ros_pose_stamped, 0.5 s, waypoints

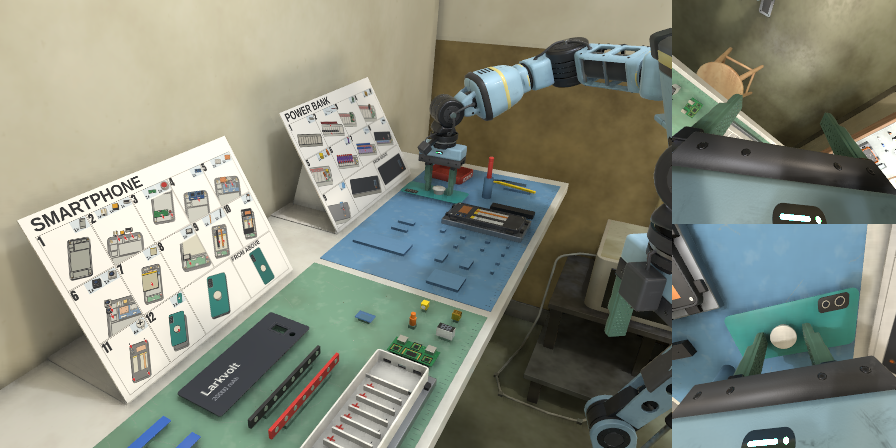R 488 -474 844, 0 0 -100, 94 -35 0, 50. L 290 389 1041, 0 0 -100, -25 97 0, 110. Base. Camera 530 855 1418, 15 -87 -46, -98 -17 0
right_pose: {position: {x: 0.4884, y: -0.4740, z: 0.8437}, orientation: {x: 0.821, y: 0.571, z: 0.001, w: 0.000}}
right_gripper: {position: 0.0504}
left_pose: {position: {x: 0.2898, y: 0.3894, z: 1.0407}, orientation: {x: 0.129, y: -0.992, z: -0.001, w: 0.002}}
left_gripper: {position: 0.1100}
base: {forward: 0.0000, left: 0.0000, turn_left: 0.000}

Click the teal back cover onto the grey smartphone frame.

right_pose: {position: {x: 0.4883, y: -0.4735, z: 0.8437}, orientation: {x: 0.821, y: 0.571, z: 0.001, w: 0.000}}
right_gripper: {position: 0.0344}
left_pose: {position: {x: 0.2900, y: 0.3892, z: 1.0408}, orientation: {x: 0.129, y: -0.992, z: -0.001, w: 0.002}}
base: {forward: 0.0000, left: -0.0001, turn_left: 0.000}
